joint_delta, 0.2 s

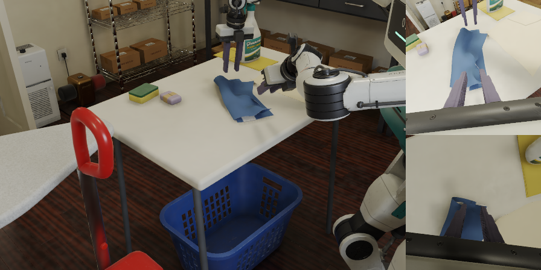R joints -64 124 27 61 -58 58 -121, 507 -587 56, 9 -7 -99, -93 -36 -6, 33. L joints 79 -7 -98 89 -134 43 -137, 408 -293 104, 29 -70 -65, -94 -35 -5, 30. Torso joints 329. Camera 561 944 687, 3 -86 -51, -100 -2 -3

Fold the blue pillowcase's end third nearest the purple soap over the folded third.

R506501492506499494503504 L501501501502501501500500
